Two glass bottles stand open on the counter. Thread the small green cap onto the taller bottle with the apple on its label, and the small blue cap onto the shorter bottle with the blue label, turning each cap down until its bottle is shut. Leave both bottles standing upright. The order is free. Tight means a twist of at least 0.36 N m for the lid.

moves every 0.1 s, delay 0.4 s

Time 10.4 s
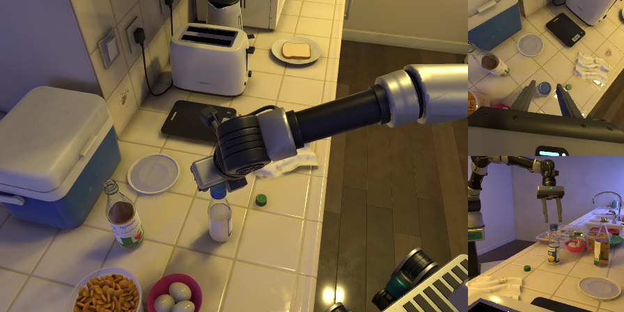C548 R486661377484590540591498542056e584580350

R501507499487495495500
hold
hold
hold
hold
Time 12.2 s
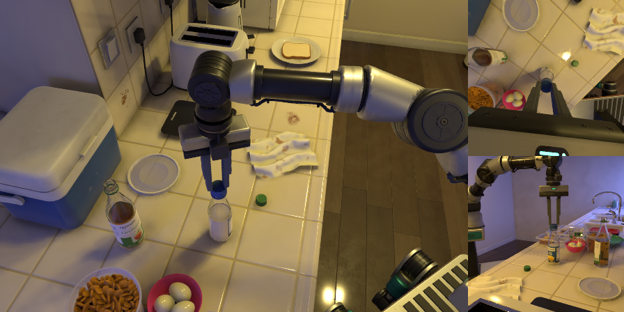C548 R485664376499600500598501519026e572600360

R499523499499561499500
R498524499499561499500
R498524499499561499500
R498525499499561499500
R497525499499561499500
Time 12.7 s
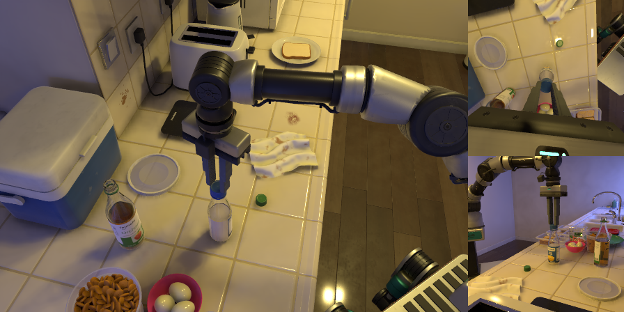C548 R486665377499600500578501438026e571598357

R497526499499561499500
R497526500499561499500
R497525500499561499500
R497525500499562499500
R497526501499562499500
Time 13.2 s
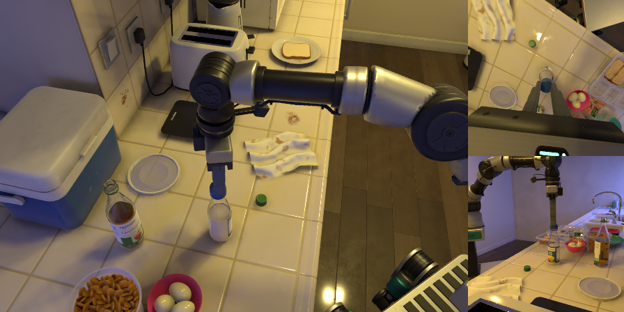C548 R486665376499600500503500400026e571596354

R497526501499561499500
R497525501499561499500
R497525501499561499500
R497526502499562499500
R497526502499562499500
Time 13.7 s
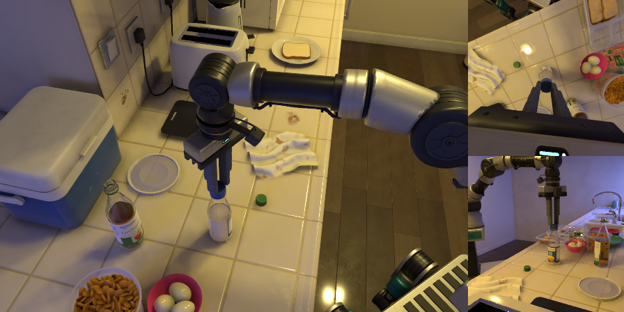C548 R486665376499600500426499433026e570595350

R497525502499558499500
R498525502500542499500
hold
hold
R498525503500503499500
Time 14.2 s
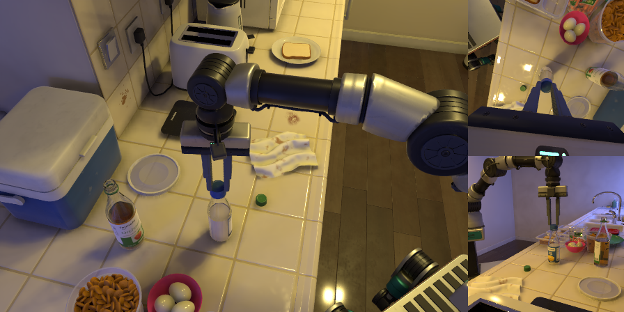C548 R486665376499600500401499514026e569595347

hold
hold
hold
R499527503500503499500
R499529503500507499500
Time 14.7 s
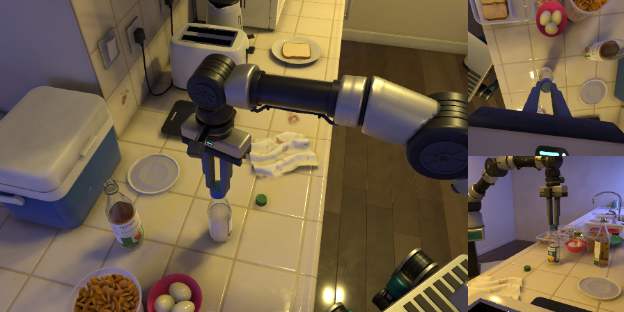C548 R486665376499600500412499548026e568595345

R499530503500513499500
R498531503500517499500
R498531503500520498500
R499531503500520498500
R499531503500521498500
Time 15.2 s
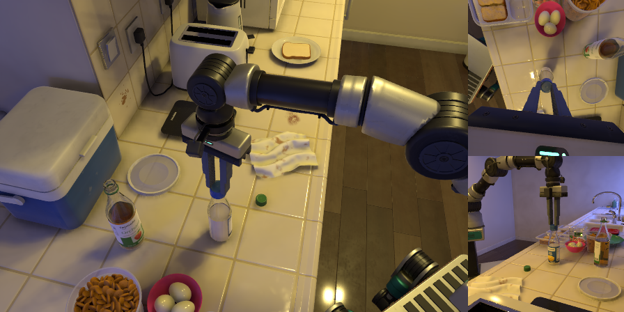C548 R486665376499600500414499551026e568594345

R499531503500521499500
R499531503500522499500
R499531503500521498500
R500531503499518498500
R500531503499514498500
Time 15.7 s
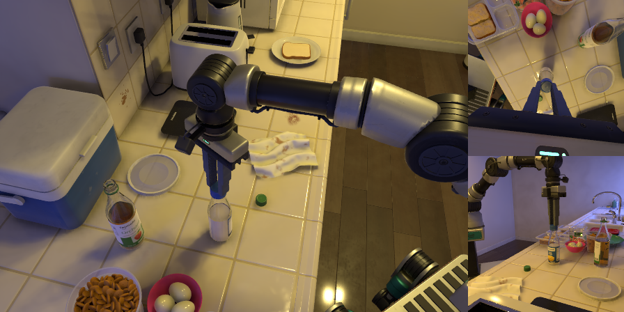C548 R486665376498600500430499571026e568594344

R500531502499511498500
R500531502499509498500
R501531501499508498500
R501531501499508498500
hold
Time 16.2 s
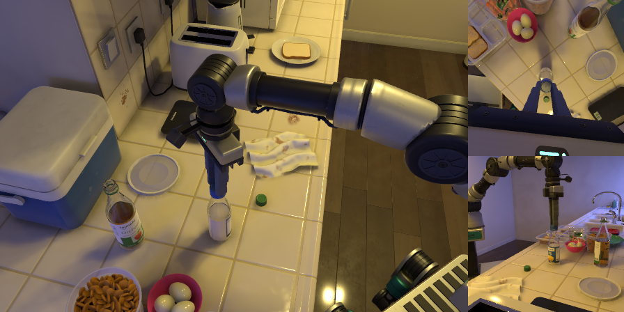C548 R485665376498600500450499587026e567594343

R500531501499504497500
hold
hold
hold
hold
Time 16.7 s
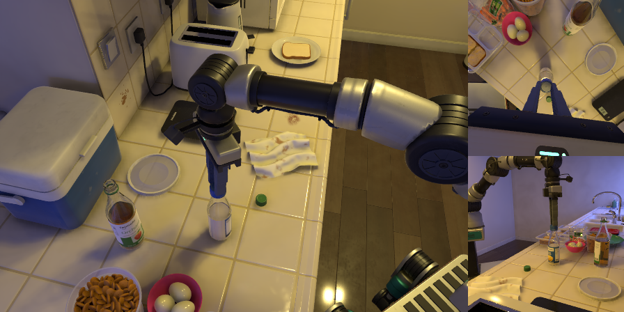C548 R485665376497600500459499591026e568594342

R501531500499505498500
R501531500499508498500
R501531500499513498500
R500532500499516498500
R500532500499513497500
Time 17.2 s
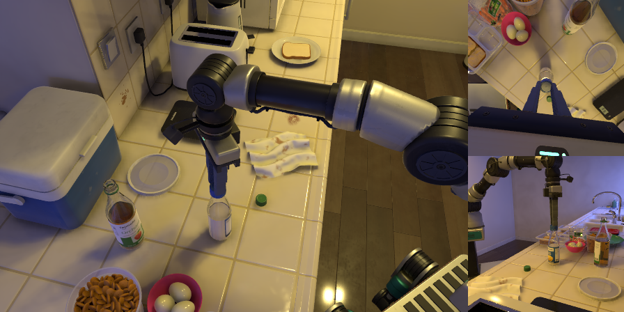C548 R485665376498600500460499592026e567595343

hold
hold
hold
R500532499499502498500
hold
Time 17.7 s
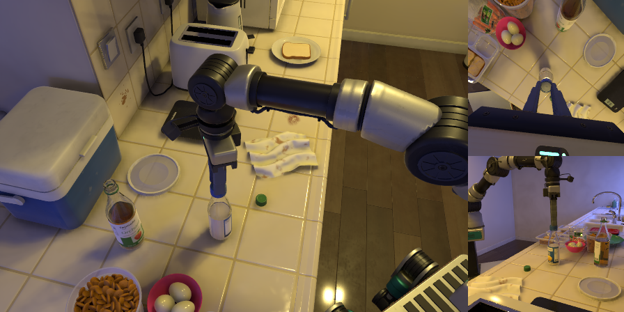C548 R485665376498600501473498596026e567594342

hold
hold
R500518500
R500504501498501499500
R505491505497500503500
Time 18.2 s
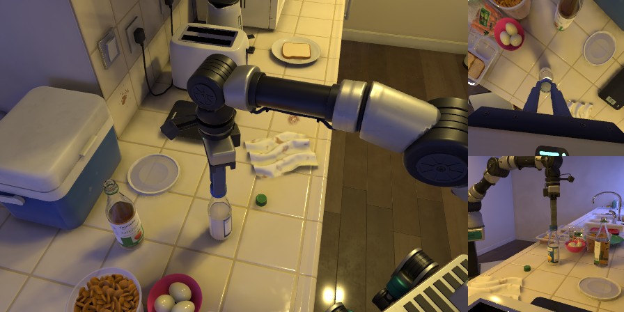C548 R486665376498600501476498597026e567594342

R512479510496500508506e528470509
R524470519494499514500e547452511
R535470526493498518514e559447513
R542488532493497520500e564450514
R546507533493496521508
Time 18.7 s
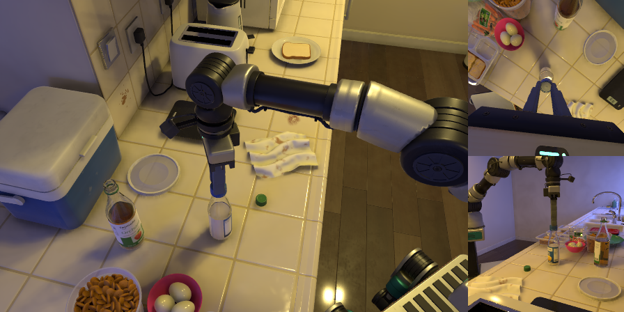C548 R486665377499600500476500597026e567594342

R545525532493497521500
R542537529493497521505
R537546526493497521500
R533551523494497521500
R528554520494498521500
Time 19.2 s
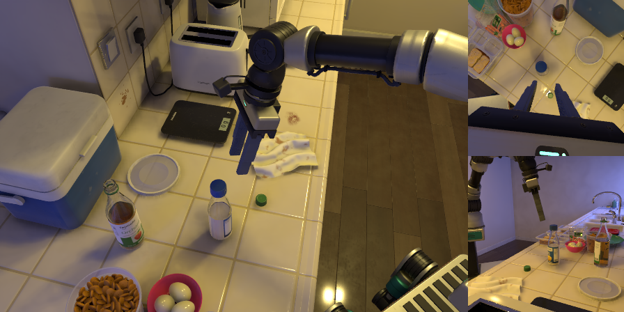C548 R499657387475596490473503596048e590575348

R524555517494498520500
R519551513495498518500
R514545509496498516500
R508536506497499513500e519527539
R505527504498499509500e515523531
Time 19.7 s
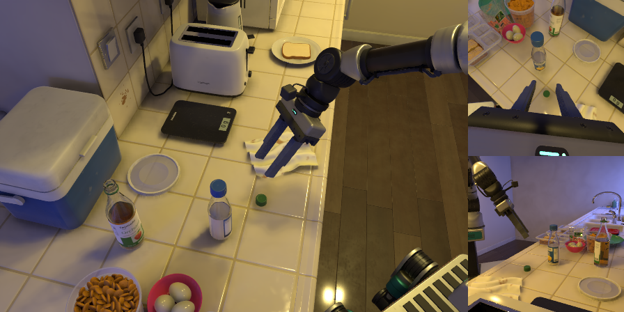C548 R514675398449583479467504594053e605573360

R503517502e510515519
R501508500499500503500e505508509
hold
hold
R500501501500500500500
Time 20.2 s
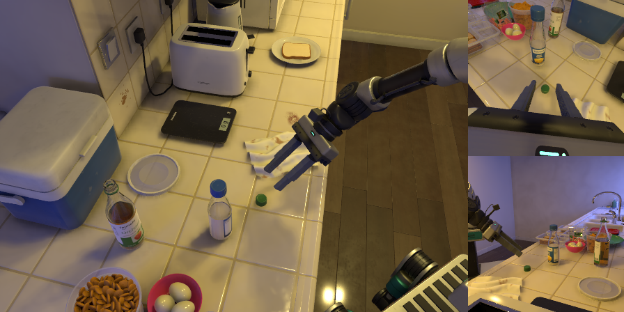C548 R519693402433569473465502593053e613583378

hold
R498506499
R493514498501499500500
R488524496501499501500
R484530496501498501500
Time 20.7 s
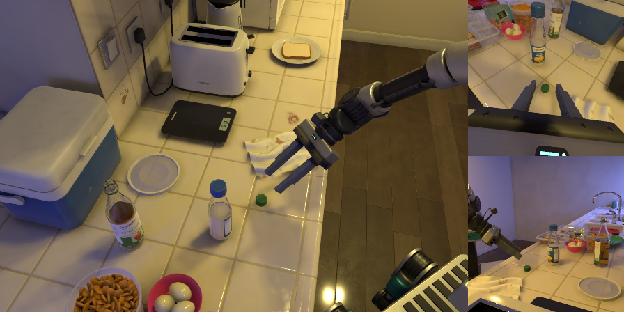C548 R519695402431567472464502593053e614585380

R485532495501499501500
R486529496
R488524496
R491519497
R494513498
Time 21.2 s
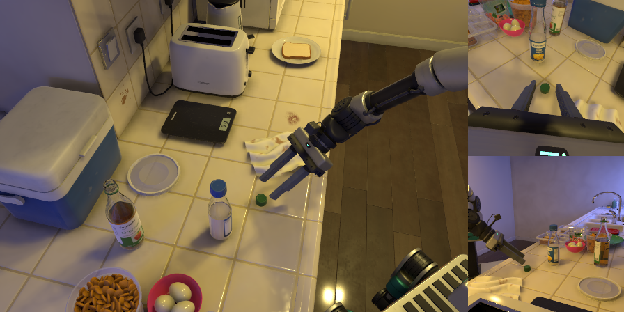C548 R516702401431567472463501593053e612589383

R497507499501500500500
hold
hold
R500500500500500500460
R500500500500500500460
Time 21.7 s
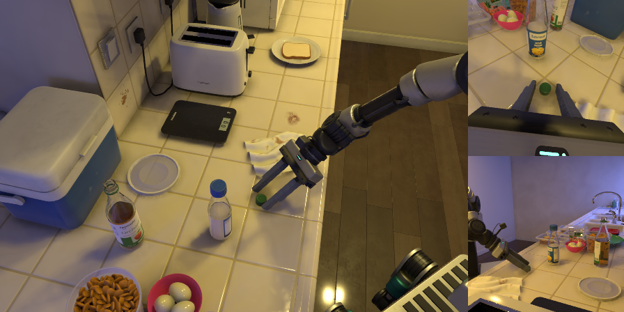C548 R512711400431567472463500593053e608597387

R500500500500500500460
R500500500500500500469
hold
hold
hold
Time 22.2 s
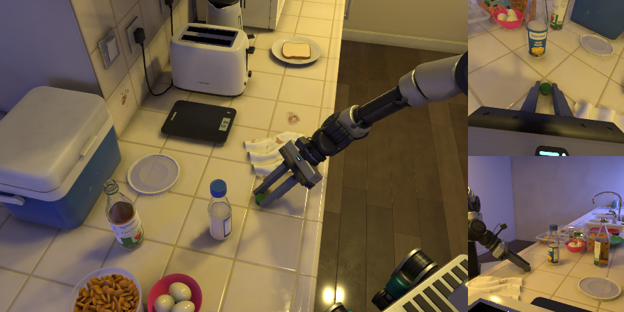C548 R511711400431567472463500593031e608597387

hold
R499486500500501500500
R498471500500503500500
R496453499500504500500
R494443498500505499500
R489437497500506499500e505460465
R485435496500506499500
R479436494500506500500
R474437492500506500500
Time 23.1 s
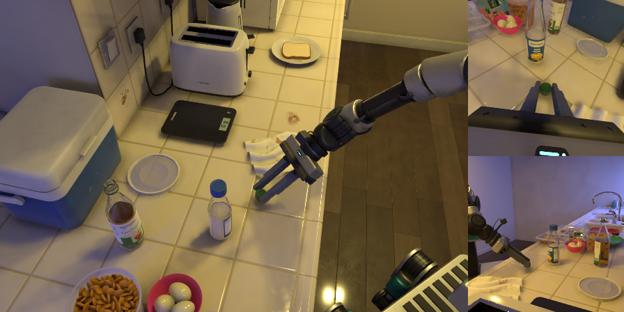C548 R511704400430567474465500594031e609591383

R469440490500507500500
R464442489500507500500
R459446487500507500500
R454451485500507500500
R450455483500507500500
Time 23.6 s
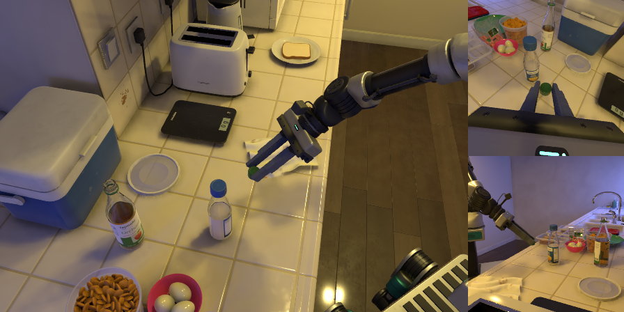C548 R504678398429568480473500596032e610576368

R447460482500507501500
R444464482501507501500
R441469481501507501500
R439473479500507501500
R438477479500507501500
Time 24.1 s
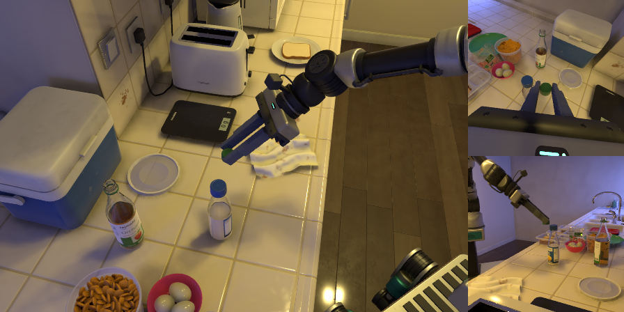C548 R487656392428568487483500598031e604571355

R437481478500507501500
R436485478500507502500
R437489478500507502500
R439492480500506502500
R445495482501506502500
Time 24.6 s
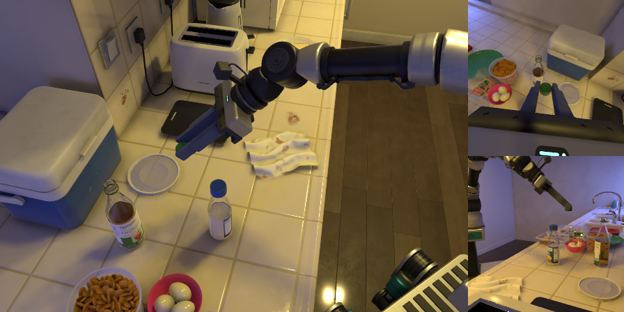C548 R464643384427568494492500600031e591574347

R452497484501505502500
R463499487
R472499490500503501500
R483500494
hold
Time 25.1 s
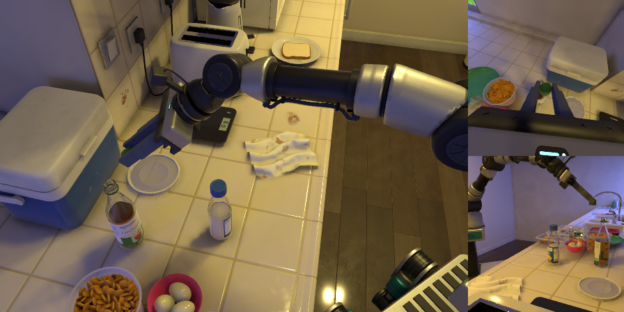C548 R438639375426567501501500600031e572587340

hold
hold
hold
hold
hold
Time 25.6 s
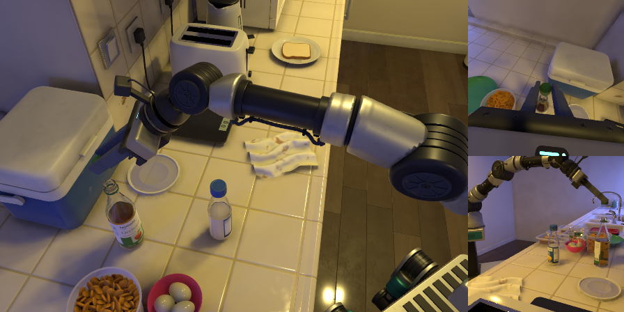C548 R427638371425566504505500600031e563598338

R500500501
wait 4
R500509501
R500519501
R500528501500500499500
R500530501
R500528500
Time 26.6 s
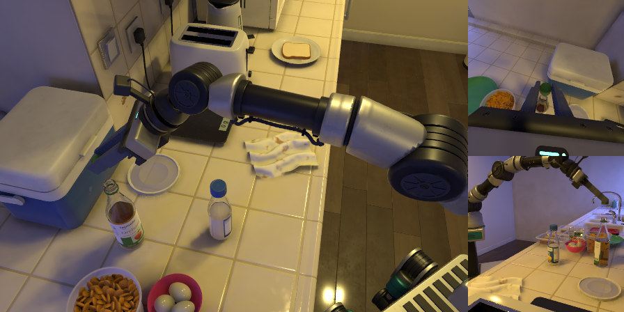C548 R427638371425566504505500600031e563599338

R500525500
R501519500
R501515500e501500504
R500512500
R500510500
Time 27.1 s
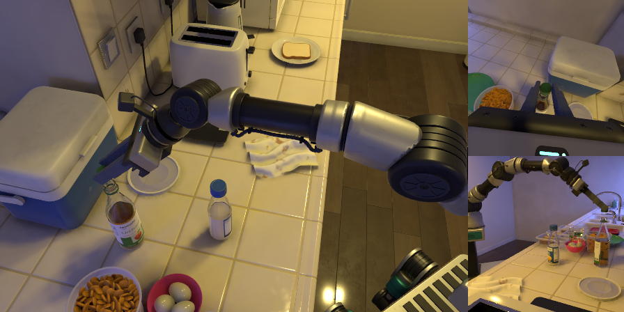C548 R427648372426567504505500600031e563599338

R500508500
R500506500
hold
hold
hold
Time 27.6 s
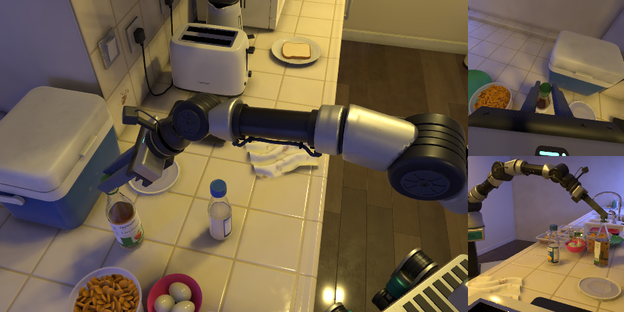C548 R427654372426567504505500600031e563599339

hold
R500500500500500500540
R500500500500500500540
R500500500500500500540
R500500500500500500524
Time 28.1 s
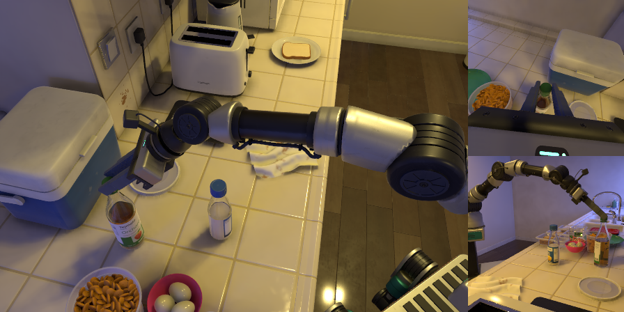C548 R427656372426567504505500600031e563600339

hold
hold
R500502500
R499510500
R498520500
